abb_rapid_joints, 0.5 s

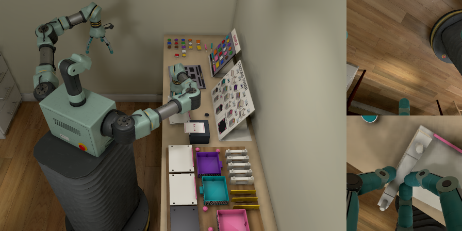R joints 87 29 -99 76 -119 84 -11, 621 -169 85, 14 6 -99, -81 -56 -15, 7, tips 0 -20 146, 6 5 143, -5 5 143. L joints 111 44 -99 76 -120 123 -101, 561 329 308, 0 0 -100, 0 -100 0, 142, tips 0 82 147, 71 -41 147, -71 -41 147. Torso joints 354. Base. Camera -588 -769 1391, 60 31 -74, 48 -88 2
T_ROB_R: MoveAbsJ [86.5,28.6,-98.6,75.6,-118.7,84.0,-10.6], vmax, fine, tool0;
T_ROB_R: g_MoveTo 7.3;
T_ROB_R: Set_thumb [0.0,-19.8,146.2];
T_ROB_R: Set_index [6.4,4.8,142.9];
T_ROB_R: Set_middle [-4.9,5.2,143.1];
T_ROB_L: MoveAbsJ [110.9,43.8,-98.6,75.6,-119.8,123.3,-101.0], vmax, fine, tool0;
T_ROB_L: g_MoveTo 142.1;
T_ROB_L: Set_thumb [0.0,82.0,146.6];
T_ROB_L: Set_index [71.1,-41.0,146.5];
T_ROB_L: Set_middle [-71.1,-41.0,146.5];
Set_torso [353.9];
Set_base [0.0,0.0,0.0];

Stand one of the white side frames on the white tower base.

T_ROB_R: MoveAbsJ [84.6,28.1,-98.8,74.8,-119.7,82.2,-9.6], vmax, fine, tool0;
T_ROB_R: g_MoveTo 21.9;
T_ROB_R: Set_thumb [0.0,15.5,121.2];
T_ROB_R: Set_index [-6.6,-17.0,128.9];
T_ROB_R: Set_middle [11.1,-20.5,123.1];
Set_base [0.1,0.1,0.0];
